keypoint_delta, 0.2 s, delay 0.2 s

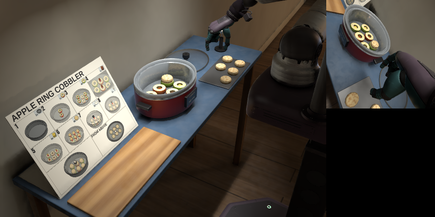R 215 704 1389, -1 100 3, -100 -1 -10, 39, tips 15 9 125, 15 84 126, 6 43 74, -10 41 66, -21 39 60. Base. Camera 890, -1 59 81, 100 2 0

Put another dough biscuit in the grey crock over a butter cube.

R549583517497499490506500494t500500500i500500500m500500500r500500499l500500499
